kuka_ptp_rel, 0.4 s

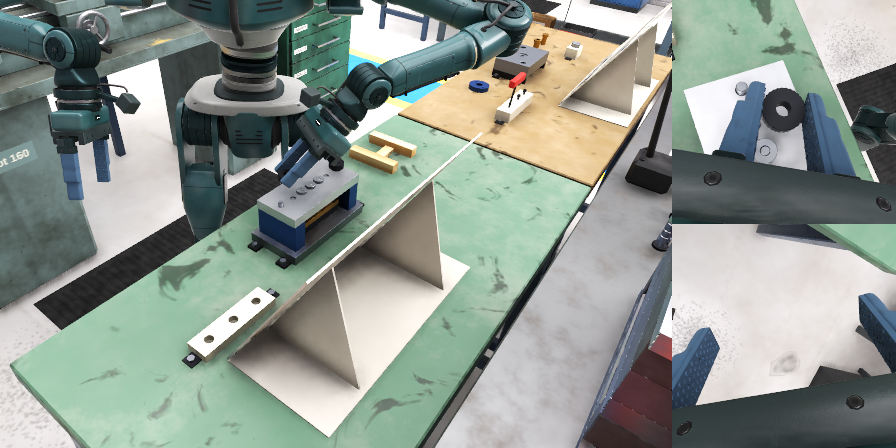R joints 73 61 -85 127 -121 80 -21, 423 -223 146, 35 0 -94, 94 -1 35, 104. L joints 66 63 -90 127 -104 35 -10, 378 97 137, 22 -67 -70, -95 -31 0, 29. Torso joints 480. Base. Camera 1139 121 644, -77 7 -63, 5 100 5

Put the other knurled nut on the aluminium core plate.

L: PTP_REL {A1 0.82, A2 -4.54, A3 1.08, A4 -6.89, A5 4.84, A6 0.82, A7 -4.40}
L: GRIP(15.5)
